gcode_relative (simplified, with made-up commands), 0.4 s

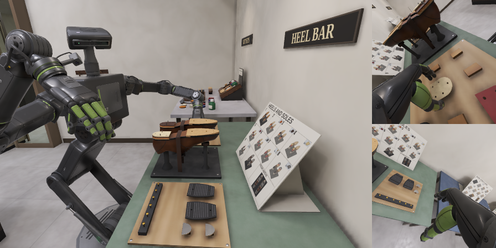R 399 -450 1122, 0 0 -100, 100 0 0, 96, tips 15 -12 123, 21 106 124, 4 106 125, -13 107 122, -28 104 102. L 443 314 843, 1 -2 -100, -24 97 -2, 65, tips 15 -7 124, 23 -87 126, 6 -87 125, -10 -40 66, -22 -39 59. Base. Camera 771 -802 1285, -31 89 -32, 95 32 -4

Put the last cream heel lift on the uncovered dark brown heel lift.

T2 G91 G1 X-0.1 Y-1.6 Z-11.1 A0.0 B0.0 C0.5 S65.3
